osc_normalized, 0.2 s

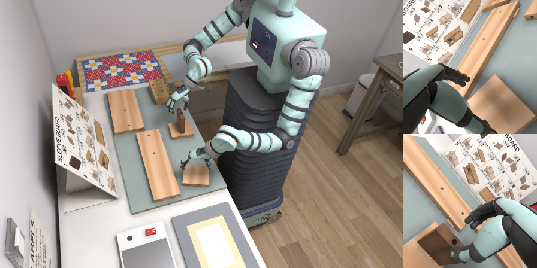R 431 16 1003, 0 0 -100, 100 8 0, 44, tips 13 11 105, 18 67 106, 4 68 105. L 448 283 942, 0 0 -100, -92 40 0, 81, tips 13 11 103, 18 -89 104, 4 -89 106. Base. Camera 746 980 1867, -29 -65 -70, -93 36 5

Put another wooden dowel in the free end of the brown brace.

[0.072, -0.005, 0.015, -0.003, 0.002, 0.170, -0.10, 0.000, 0.000, 0.000, 0.000, 0.000, 0.000, 0.000, 0.000, 0.000, 0.000, 0.000, 0.000, 0.000, 0.000, 0.000, -1.00, 0.000, 0.000, 0.000, 0.000, 0.000, 0.000, 0.000, 0.000, 0.000, 0.000, 0.000, 0.000]
